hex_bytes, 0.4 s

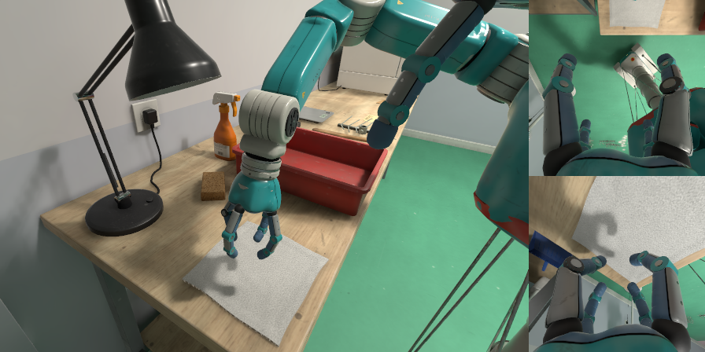R -15 328 336, -13 97 -18, 80 0 -59, 47, tips 0 -29 123, 32 0 123, 0 32 123, -32 0 123. L 152 61 185, 0 100 0, -24 0 97, 126, tips 0 73 123, 73 0 123, 0 -73 123, -73 0 123. Camera 422, 2 50 86, 100 -5 0

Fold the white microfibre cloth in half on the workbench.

6F08409427E97AF73DB888008427F37CD8007F38007CD7F38338007F3800800800800800800000800800800800800800800800800800800800
